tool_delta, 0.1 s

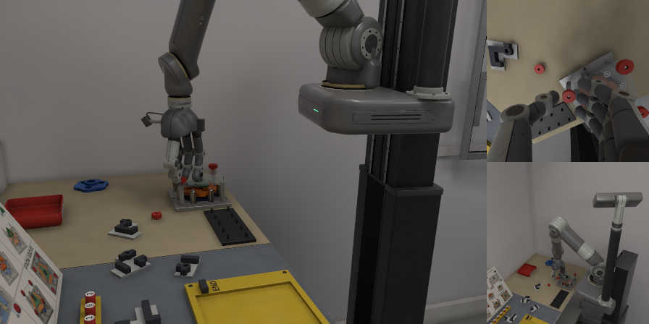R -157 370 1153, 0 100 0, 28 0 96, 31, tips 0 -28 176, 30 26 178, 0 26 178, -30 26 178. Base. Camera 467, 0 28 96, 100 -2 0

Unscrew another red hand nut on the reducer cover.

R501500501500500555501t500501500i500500500m500500500r500500500 B500500500
